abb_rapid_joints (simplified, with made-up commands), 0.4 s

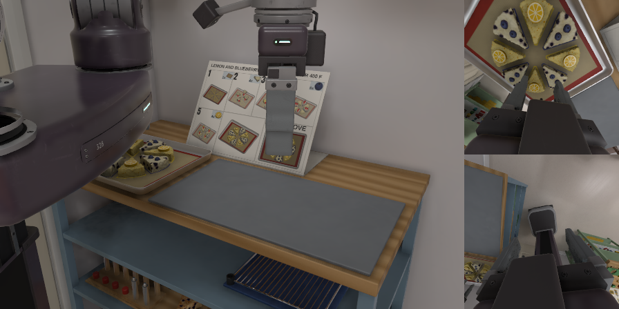R joints -28 7 25 110 0 38 28, 347 -33 325, 0 0 -100, 0 -100 0, 94. L joints 106 50 17 94 -1 19 -5, -55 577 125, 0 0 -100, 98 19 0, 55. Torso joints 881. Base. Camera 342 -503 480, -10 92 -37, 99 11 -1
T_ROB_R: MoveAbsJ [-28.2,6.6,25.2,110.0,-0.1,38.4,28.3], v10, fine, tool0;
T_ROB_R: g_MoveTo 94.0;
T_ROB_L: MoveAbsJ [106.4,50.5,16.8,94.0,-0.7,18.7,-4.8], v10, fine, tool0;
T_ROB_L: g_MoveTo 54.7;
Set_torso [881.4];
Set_base [0.0,0.0,0.0];

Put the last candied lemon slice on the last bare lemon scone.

T_ROB_R: MoveAbsJ [-28.1,5.2,28.2,108.1,0.0,38.6,28.1], v30, fine, tool0;
T_ROB_L: MoveAbsJ [89.2,44.9,16.6,106.6,1.0,12.1,10.6], v400, fine, tool0;
T_ROB_L: g_MoveTo 80.5;
Set_torso [883.8];
Set_base [0.0,0.2,0.0];
